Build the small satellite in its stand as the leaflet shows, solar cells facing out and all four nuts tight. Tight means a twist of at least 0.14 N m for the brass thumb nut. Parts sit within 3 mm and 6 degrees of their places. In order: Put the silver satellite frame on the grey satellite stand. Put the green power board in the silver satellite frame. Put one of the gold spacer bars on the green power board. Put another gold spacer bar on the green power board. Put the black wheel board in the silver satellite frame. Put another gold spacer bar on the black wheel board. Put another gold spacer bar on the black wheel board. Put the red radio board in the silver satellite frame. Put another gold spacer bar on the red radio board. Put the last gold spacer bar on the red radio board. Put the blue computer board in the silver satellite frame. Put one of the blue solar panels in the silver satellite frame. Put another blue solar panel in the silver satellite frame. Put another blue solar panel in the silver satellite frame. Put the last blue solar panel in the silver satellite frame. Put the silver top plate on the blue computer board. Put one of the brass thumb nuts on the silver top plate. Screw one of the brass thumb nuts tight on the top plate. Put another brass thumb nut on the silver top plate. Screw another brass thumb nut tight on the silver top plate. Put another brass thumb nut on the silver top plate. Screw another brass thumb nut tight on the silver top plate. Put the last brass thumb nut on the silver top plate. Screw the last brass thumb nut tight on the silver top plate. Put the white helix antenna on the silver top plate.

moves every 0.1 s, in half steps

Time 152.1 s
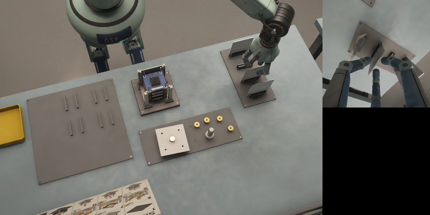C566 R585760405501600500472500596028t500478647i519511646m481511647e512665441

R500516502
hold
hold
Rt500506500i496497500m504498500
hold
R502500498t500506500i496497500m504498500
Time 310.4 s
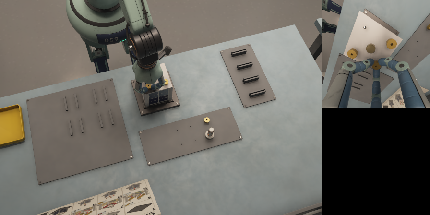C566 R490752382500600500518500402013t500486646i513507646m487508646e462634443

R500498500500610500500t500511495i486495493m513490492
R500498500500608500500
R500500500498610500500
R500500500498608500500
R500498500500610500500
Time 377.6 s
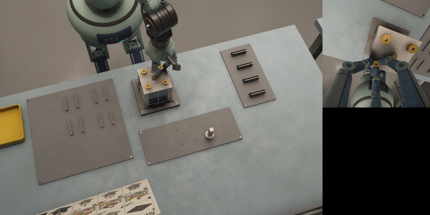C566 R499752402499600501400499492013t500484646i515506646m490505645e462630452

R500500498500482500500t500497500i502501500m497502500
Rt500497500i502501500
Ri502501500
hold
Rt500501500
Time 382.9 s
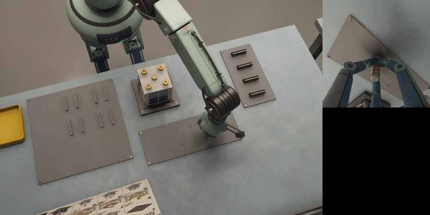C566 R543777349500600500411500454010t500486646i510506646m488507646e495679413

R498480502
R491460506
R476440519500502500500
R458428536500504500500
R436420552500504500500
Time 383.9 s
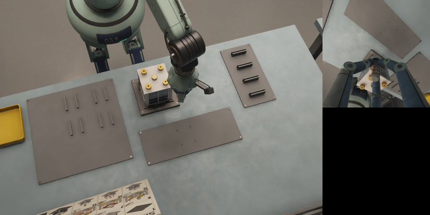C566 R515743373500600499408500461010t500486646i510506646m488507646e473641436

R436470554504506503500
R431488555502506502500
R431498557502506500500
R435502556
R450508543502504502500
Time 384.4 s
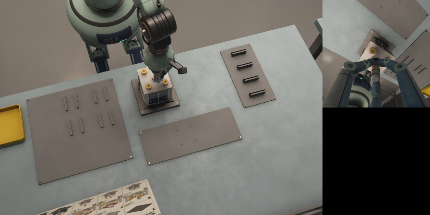C566 R497741388500600500406500465010t500486646i510506646m488507646e461631450

R468514526i486491491m515490490
R485510513
R495502503502500500500
R500500500
hold
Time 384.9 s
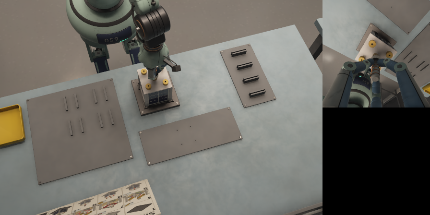C566 R494743391499600501406500466010t500486646i510506646m488507646e460630452

hold
hold
R500502500
R502508500
R504512501502500500500
R502510502
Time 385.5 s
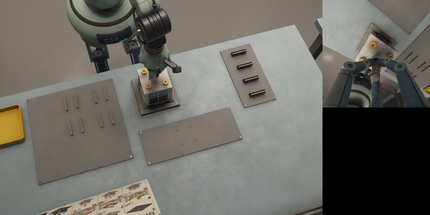C566 R495745391499600502406500466010t500486646i510506646m488507646e460630451

R500508502
R500510502
R502510500
R502510500
R502512500
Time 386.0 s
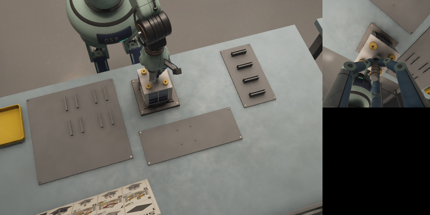C566 R495747391499600502406500466010t500486646i510506646m488507646e461631450

R502512500
R502508500
R502508500
R502508500
R502508500
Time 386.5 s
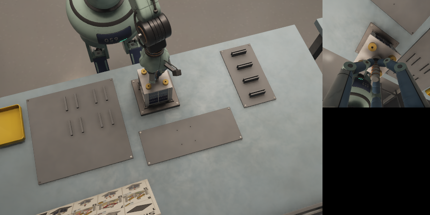C566 R495749391499600502406500466010t500487646i510506646m488508646e462631449

hold
R502500500i487491492m514490491
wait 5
R504498501
R504496501
hold
hold
hold
R500500500
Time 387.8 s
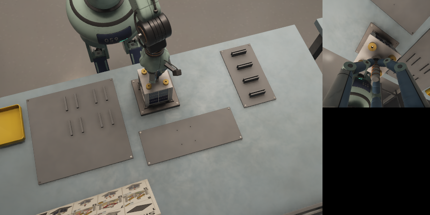C566 R495749391499600502406500466010t500487646i510506646m488508646e462631449

hold
hold
hold
R500500500
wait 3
Rt500508496i491493495m510492494
R502498500t500502499i497498499m503498499
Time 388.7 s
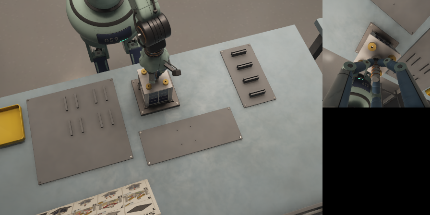C566 R495749391499600502406500466010t500486646i510506646m488508646e462631449

R504496503t500499500i501501500m499501500
Rt500497500i503502500m497502500
Rt500494500i505503499m496502499
Rt500492500i509504499m492503499
Rt500493501i508504500m494502500
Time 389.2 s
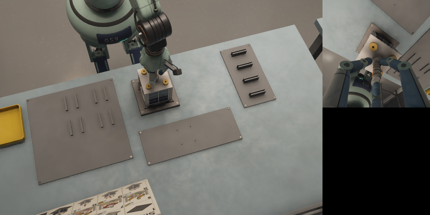C566 R495748392499600502406500466025t500479646i517510646m482511645e462631449

hold
Ri502501501
Rm499500501
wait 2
R500472500
R500444500
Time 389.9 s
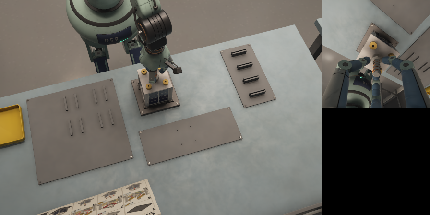C566 R495744391499600502406500466032t500476647i521512647m479512647e461631450

R501426504
R502420509
R497420516
R489426524
R490438529
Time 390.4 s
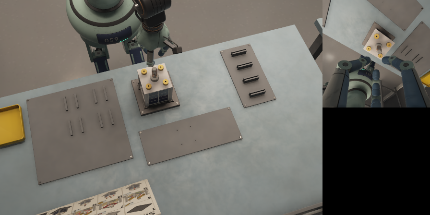C566 R494723396499600501406500466032t500476647i521512647m479512647e454626462

R495450525
R497472514
hold
hold
hold
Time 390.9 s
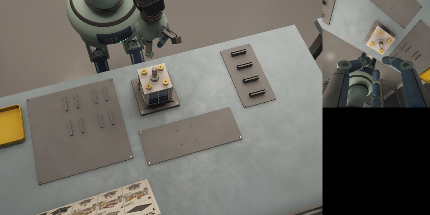C566 R493718399499600502406500466032t500476647i521512647m479512647e452625467

hold
hold
hold
hold
hold
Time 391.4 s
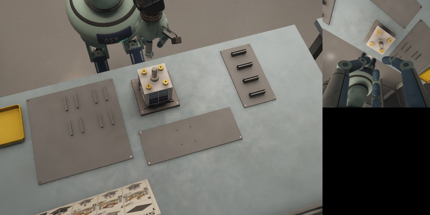C566 R493718399499600502406500466032t500476647i521512647m479512647e452625467

hold
hold
hold
hold
hold
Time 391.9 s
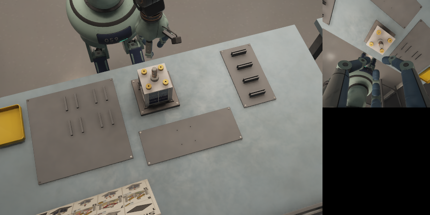C566 R493718399499600502406500466032t500476647i521512647m479512647e452625467

done
